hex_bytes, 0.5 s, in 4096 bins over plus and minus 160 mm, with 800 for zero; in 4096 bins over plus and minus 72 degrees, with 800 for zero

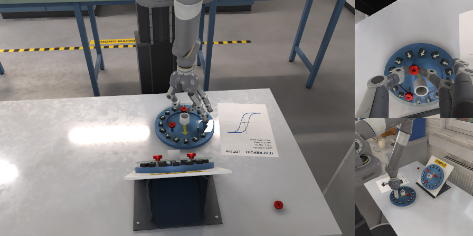R 30 803 916, -1 100 -1, 93 0 -36, 21, tips 0 -23 176, 30 101 174, 0 21 178, -30 101 174. Base. Camera 1600, 0 69 73, 100 -1 0

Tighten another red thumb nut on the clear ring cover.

7FF7FC7FC8048068BBF5F8007F28078007D480F8008158108007E280B800800800
